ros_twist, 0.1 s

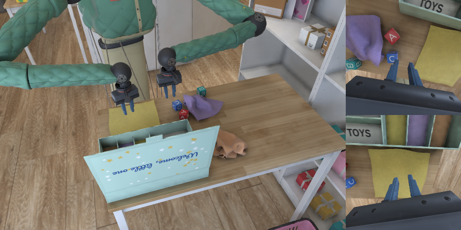R 548 -168 128, 0 0 -100, 11 -99 0, 25. L 524 53 122, 1 0 -100, -15 -99 0, 26. Base. Camera 1492 -335 962, -67 28 -68, 42 91 -4

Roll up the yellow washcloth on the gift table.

right_twist: {linear: {x: 0.030, y: 0.077, z: -0.047}, angular: {x: 0.00, y: 0.00, z: -0.35}}
right_gripper: {position: 0.025}
left_twist: {linear: {x: -0.105, y: -0.064, z: -0.061}, angular: {x: 0.00, y: 0.00, z: 0.00}}
left_gripper: {position: 0.026}
cmd_vel: {linear: {x: 0.000, y: 0.000}, angular: {z: 0.00}}
